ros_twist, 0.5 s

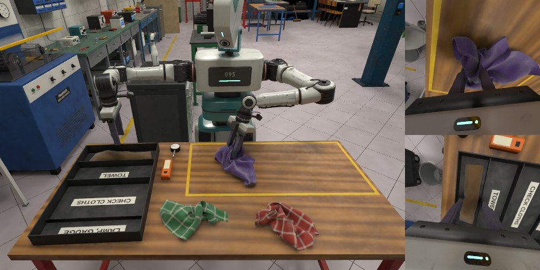R 392 -495 960, -8 -1 -100, 100 5 -8, 60. L 361 -4 841, 18 -29 -94, 85 53 0, 35. Base. Camera 1299 -106 1535, -85 -2 -53, -1 100 -2

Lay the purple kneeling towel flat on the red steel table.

right_twist: {linear: {x: 0.001, y: 0.001, z: 0.001}, angular: {x: 0.00, y: 0.00, z: 0.00}}
right_gripper: {position: 0.060}
left_twist: {linear: {x: -0.004, y: -0.008, z: 0.001}, angular: {x: 0.00, y: -0.01, z: -0.05}}
left_gripper: {position: 0.034}
cmd_vel: {linear: {x: 0.000, y: 0.000}, angular: {z: 0.000}}
